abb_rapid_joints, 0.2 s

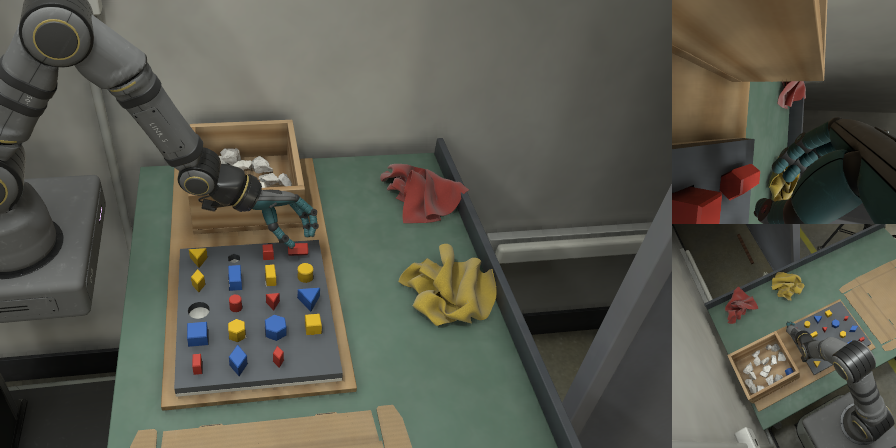R joints -7 27 -1 128 17 -33 -57, 531 4 75, 41 -50 -76, 84 53 11, 27, tips 13 21 104, 18 59 105, 3 61 105. Torso joints 505. Base. Camera 421 -851 897, 15 72 -67, 99 -16 5
MoveAbsJ [-7.2,27.2,-1.4,128.0,17.0,-32.9,-57.3], vmax, fine, tool0;
g_MoveTo 26.7;
Set_thumb [12.7,20.8,103.8];
Set_index [17.5,59.0,105.0];
Set_middle [3.3,61.2,104.9];
Set_torso [504.9];
Set_base [0.0,0.0,0.0];

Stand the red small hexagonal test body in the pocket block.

MoveAbsJ [-3.7,28.5,-0.9,131.5,1.3,-41.9,-56.6], vmax, fine, tool0;
g_MoveTo 28.7;
Set_thumb [12.8,18.6,104.7];
Set_index [17.5,60.0,105.0];
Set_middle [3.3,60.1,104.8];
